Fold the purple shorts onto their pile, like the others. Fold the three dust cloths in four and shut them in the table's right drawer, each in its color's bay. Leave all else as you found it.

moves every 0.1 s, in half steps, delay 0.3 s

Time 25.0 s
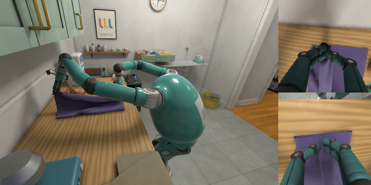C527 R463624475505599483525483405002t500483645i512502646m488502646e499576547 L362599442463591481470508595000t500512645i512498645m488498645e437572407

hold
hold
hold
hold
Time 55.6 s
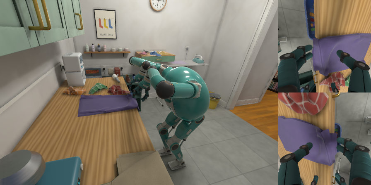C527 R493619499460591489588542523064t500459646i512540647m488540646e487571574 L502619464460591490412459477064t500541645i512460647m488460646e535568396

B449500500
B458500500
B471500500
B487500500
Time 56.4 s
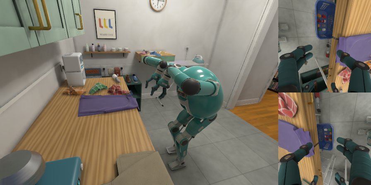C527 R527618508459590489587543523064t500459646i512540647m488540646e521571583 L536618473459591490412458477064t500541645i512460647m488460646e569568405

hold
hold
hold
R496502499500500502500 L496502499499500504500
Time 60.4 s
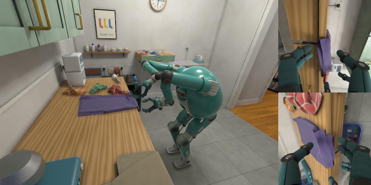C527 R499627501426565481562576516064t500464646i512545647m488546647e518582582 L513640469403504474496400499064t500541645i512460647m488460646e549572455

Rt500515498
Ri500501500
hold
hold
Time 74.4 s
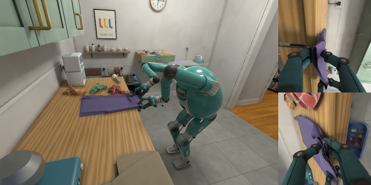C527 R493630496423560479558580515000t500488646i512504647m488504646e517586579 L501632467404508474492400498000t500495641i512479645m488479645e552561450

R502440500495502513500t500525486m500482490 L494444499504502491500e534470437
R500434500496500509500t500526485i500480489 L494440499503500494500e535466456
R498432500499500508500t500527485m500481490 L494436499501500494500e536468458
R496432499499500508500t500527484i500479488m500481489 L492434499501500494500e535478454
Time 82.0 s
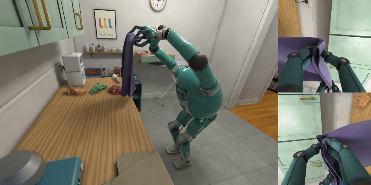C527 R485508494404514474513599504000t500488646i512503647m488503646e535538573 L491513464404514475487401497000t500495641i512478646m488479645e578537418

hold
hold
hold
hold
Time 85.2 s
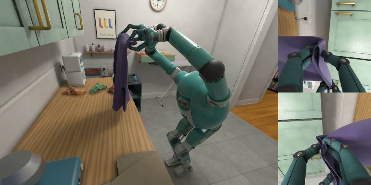C527 R477508444406514468513599504000t500488646i512503647m488503646e522538526 L486513415406514469487401496000t500495641i512478646m488479645e575537375

B522539510
B522539510
B522539510
B522539510
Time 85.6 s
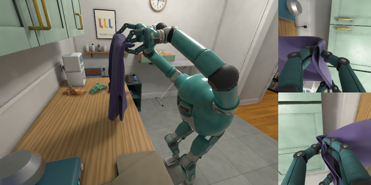C527 R474508420407514465513599505000t500488646i512503647m488503646e517538503 L484513391407514466487401495000t500495641i512478646m488479645e575537354

B522539510
B521538510
B521537509
B521536509
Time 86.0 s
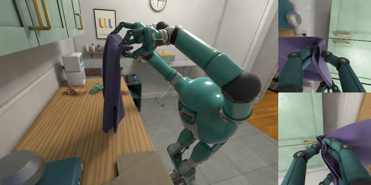C527 R473508396408514463512599505000t500488646i512503647m488503646e513538480 L483513367408514463487401495000t500495641i512478646m488479645e575537333

B520534509
B518533509
B517531508
B517529507
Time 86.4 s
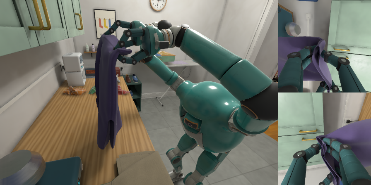C527 R472508372409514460512599506000t500488646i512503647m488503646e509538458 L483513344409514460487401494000t500495641i512478646m488479645e576537313

B516527507
B515526507
B513523506
B511521505
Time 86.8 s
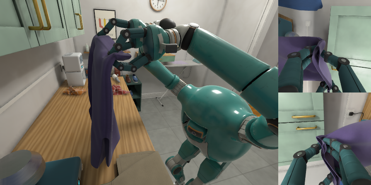C527 R472508353410513458512599506000t500488646i512503647m488503646e507538440 L483513325410514458487401494000t500495641i512478646m488479645e577537296

B510518505
B509515504
B508513503
B506510502
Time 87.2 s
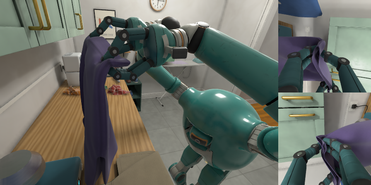C527 R471508338411514456512599506000t500488646i512503647m488503646e505538426 L484513310411514456488401494000t500495641i512478646m488479645e578537283

B504507502
B502504502
hold
hold
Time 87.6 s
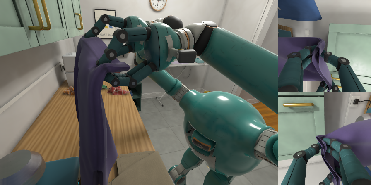C527 R471508330412514455512599506000t500488646i512503647m488503646e505538418 L484513302412514455488401494000t500495641i512478646m488479645e579537276

hold
R500500500
hold
hold
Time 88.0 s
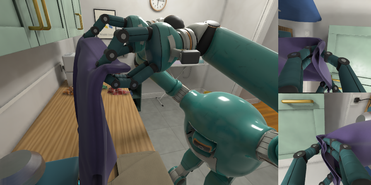C527 R472508329412514455512599506000t500488646i512503647m488503646e505538417 L485513301412514455488401494000t500495641i512478646m488479645e579537275

hold
hold
hold
hold
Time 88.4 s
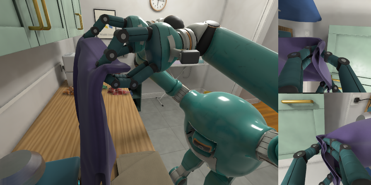C527 R472508329412513455512599506000t500488646i512503647m488503646e504538417 L484513301412514455488401494000t500495641i512478646m488479645e579537275

hold
hold
hold
hold
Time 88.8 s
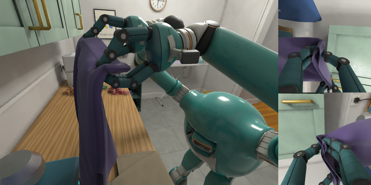C527 R472508328412514455512599506000t500488646i512503647m488503646e504538416 L484513301412514455488401494000t500495641i512478646m488479645e579537275

hold
hold
hold
hold
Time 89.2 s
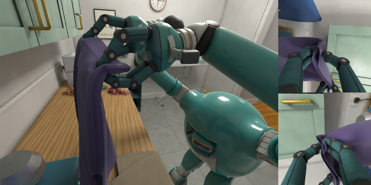C527 R472508328412514455512599506000t500488646i512503647m488503646e504538416 L484513301412514455488401494000t500495641i512478646m488479645e579537275

hold
R496498491500504500500 L492500490500504500500
R492498480500508500500 L482500478500508500500
R491500472500508500500 L476500467500508500500
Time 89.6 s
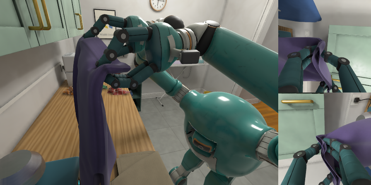C527 R472508328412514455512599506000t500488646i512503647m488503646e504538416 L484513301412514455488401494000t500495641i512478646m488479645e579537275

R491500472500510500500 L474500467500510500500
R489500471500512502500 L473500468500512500500
R491500470500512502500 L474500465500512502500
R494500468500514500500 L476500463500514502500
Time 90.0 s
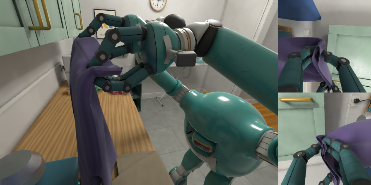C527 R470508325410514459513599506000t500488646i512503647m488503646e506537411 L481513297410514459487401494000t500495641i512478646m488479645e579539273

R496500469500514500500 L478500463500516500500
R495498471500516502500 L482500466500516500500
R497500473498518502500 L485502471500518500500
R501500476498518502500 L489502471500518500500
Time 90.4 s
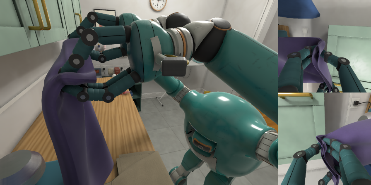C527 R468508319406514468513599505000t500488646i512503647m488503646e510536401 L475513290406514468487401496000t500495641i512478646m488479645e580543268

R504504478500516500500 L497504475500518500500
R507520485500510498500 L505522483500510498500
R512540490501504494500 L510538488501504496500
R515550497501502494500 L515548497501500494500e522512480
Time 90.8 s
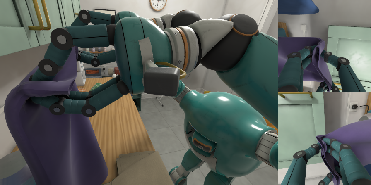C527 R467509313403513480513599503000t500488646i512503647m488503646e517536390 L471513283403514480486401497000t500495641i512478646m488479645e582547264

R520550500501500494500 L520550500501500492500e526510481
R531542506501500492500 L532542504500500492500e528508481
R541534510501500492500 L539536507500500492500
R546526513501500492500 L549528511501500492500
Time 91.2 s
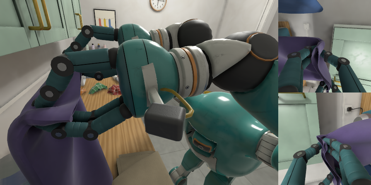C527 R469516310403517485517599503000t500488646i512503647m488503646e518538386 L473521280403517485483401497000t500495641i512478646m488479645e586551259

R550526514501500492500 L552528514501500492500
R556520515500500492500 L554524514501500492500
R556520515500502492500 L554522514501500492500
R552518514501502494500e510490500 L552520514501500492500
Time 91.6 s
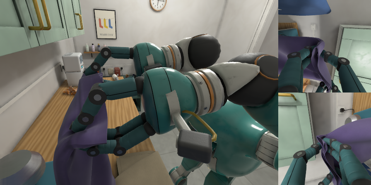C527 R478525312404522485522598504000t500489646i512503647m488503646e515539388 L482529282404523485478403497000t500494641i512478646m488479645e593553255

R549518511501500494500e512486502 L549520511501500492500
R546518513501500494500e515480507 L544520513501502494500
R542518512501500492500e520474510 L541518512501502494500
R539516511501500492500e522472512 L539518509501500494500
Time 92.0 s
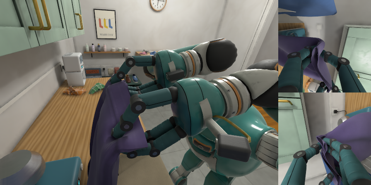C527 R490529315405527485527596504000t500489646i512503647m488503646e516538388 L494534285405528485473404495000t500494641i512478646m488479645e600554252

R537516511501500494500i500478487e520476510 L537516511499500494500
R535516509501500496500e519478508 L533514510499500494500
R533514508501502494500e519482506 L531514508501500494500
R529510508e517484505 L529510508501500496500
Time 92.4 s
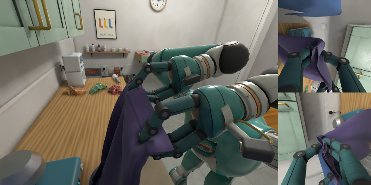C527 R499533317406532485531595505000t500489646i512503647m488503646e520533390 L503539287406532486468405495000t500494641i512478646m488479645e607554250

R525510507501500496500e513488505 L527510507501500496500
R523508506e513488505 L523508506501500496500
R519508506501500496500e509492504 L517508505
Re506494501 L510504502
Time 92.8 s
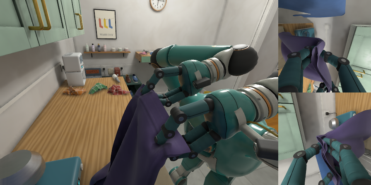C527 R507537319407535486535594505000t500489646i512503647m488503646e525528392 L511542290408536486465407495000t500494641i512478646m488478645e612554249

R504500501
L500500500500500498500
hold
hold
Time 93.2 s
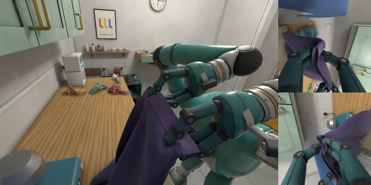C527 R510538320408537486536593506000t500489646i512503647m488503646e526527392 L514543290408537486463407495000t500494641i512478646m488478645e613554249

L500500500
hold
hold
hold
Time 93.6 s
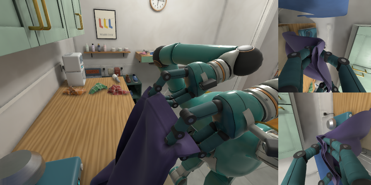C527 R510538320408537486537593506000t500489646i512503647m488503646e526527392 L514543290408538486463407494000t500494641i512478646m488479645e613554249

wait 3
R507502503 L508502501
R515504505500498498500 L517506505500498498500
R523506506501498496500e509492506 L523508506501498496500
R527508507501498494500e513488509 L527508507501498494500
R529512508501496494500e511490506 L531510508501498494500
R531514510501496494500e507492505 L533514510501498494500
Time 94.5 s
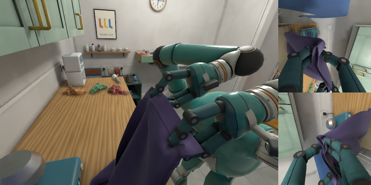C527 R513539321409538485538592506000t500489646i512504647m488503646e526527392 L516544291409539485462408494000t500494641i512478646m488479645e614554249

R533518510501496494500e507494503 L533520510501498492500
R535520511501496492500e507494503 L535522509501498492500
R535522509501496492500e506496501 L535524509501498492500
R533522508501496492500e504498499 L535524509501498492500
